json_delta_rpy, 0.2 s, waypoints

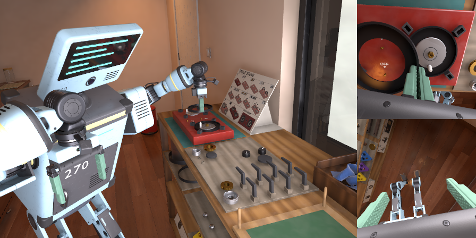R 352 -175 1110, 0 0 -100, 0 -100 0, 110. L 172 650 1039, 0 0 -100, 66 -75 0, 3. Base. Camera 929 -491 1479, -59 74 -33, 79 60 -8

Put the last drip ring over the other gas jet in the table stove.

{"right": {"position": {"x": -0.8, "y": 0.8, "z": 0.5}}, "left": {"position": {"x": -32.6, "y": 29.3, "z": -1.0}, "rotation": {"roll": 0.3, "pitch": 0.2, "yaw": 0.6}, "grip": 0.00}, "base": {"forward": 0.0, "left": -0.1, "turn_left": 0.1}}
